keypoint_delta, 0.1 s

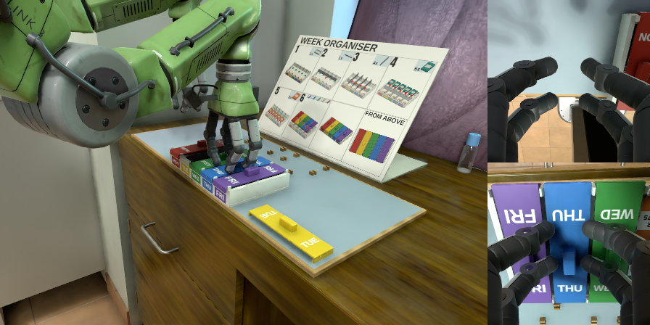R -13 250 596, 0 100 -1, -59 1 80, 23, tips 18 -19 146, 18 19 147, -18 19 146, -18 -19 146. L -125 195 797, 0 100 0, 60 0 -80, 19, tips 18 18 147, 18 -18 147, -18 -18 147, -18 18 147. Base. Camera 309, 2 39 92, 100 -4 0

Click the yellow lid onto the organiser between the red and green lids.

R502490497499499503503499495t500501500i500499500m500499501r500500500 L490498512504499496498499503t500500500i500500500m500500500r500500500 B500500500
